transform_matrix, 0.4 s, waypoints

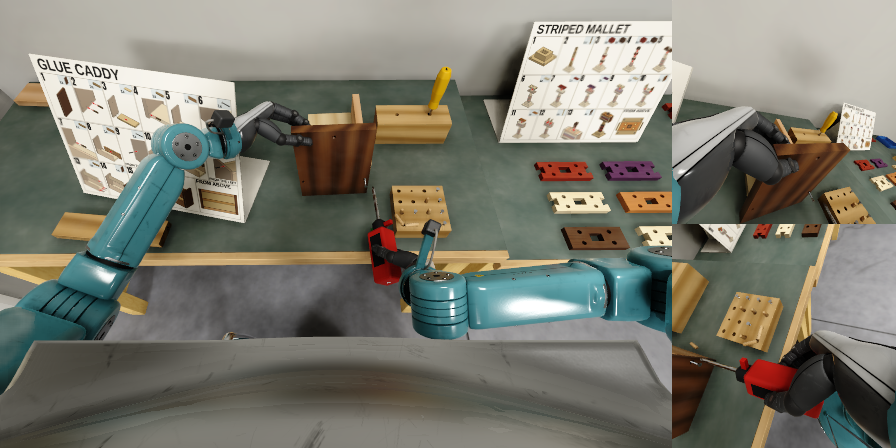R 334 -101 873, 62 56 -56, 7 -74 -67, 36, tips 15 20 124, 21 71 126, 4 71 125. L 527 56 993, -2 -89 -45, -100 0 4, 11, tips 15 -33 124, 20 -59 125, 4 -60 125. Base. Head 0 62. Camera 111 0 1409, 47 0 -88, 0 -100 0
right matrix: 0.784 0.066 0.617 0.334 -0.376 -0.741 0.557 -0.101 0.494 -0.668 -0.556 0.873; gripper: 0.036; thumb: 0.015 0.020 0.124; index: 0.021 0.071 0.126; middle: 0.004 0.071 0.125
left matrix: 0.038 -0.999 -0.023 0.527 -0.446 0.003 -0.895 0.056 0.894 0.044 -0.446 0.993; gripper: 0.011; thumb: 0.015 -0.033 0.124; index: 0.020 -0.059 0.125; middle: 0.004 -0.060 0.125
base: 0.000 0.000 0.000
head: -0.001 1.081

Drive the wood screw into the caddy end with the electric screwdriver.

right matrix: 0.785 0.064 0.616 0.331 -0.377 -0.740 0.557 -0.084 0.492 -0.670 -0.557 0.861; gripper: 0.021; thumb: 0.019 0.051 0.114; index: 0.020 0.049 0.119; middle: 0.005 0.058 0.120
left matrix: 0.039 -0.999 -0.024 0.528 -0.448 0.004 -0.894 0.056 0.893 0.045 -0.448 0.990; gripper: 0.000; thumb: 0.020 -0.077 0.097; index: 0.020 -0.031 0.111; middle: 0.005 -0.045 0.118
